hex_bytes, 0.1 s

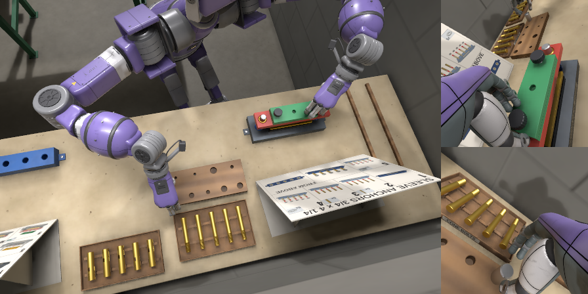R -113 839 108, 0 100 0, 24 0 -97, 41, tips 15 19 124, 24 75 125, 6 75 125, -10 40 66. L 346 783 402, 0 100 1, 59 -1 81, 42, tips 15 -19 124, 24 -76 126, 6 -76 126, -10 -40 66. Base. Camera 920, 4 95 31, 100 -4 0

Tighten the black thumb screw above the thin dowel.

80080080080080080090A8008008008008008008008008008008008008068018067FE7F95CF904800800800800800800800800800800800800800800800
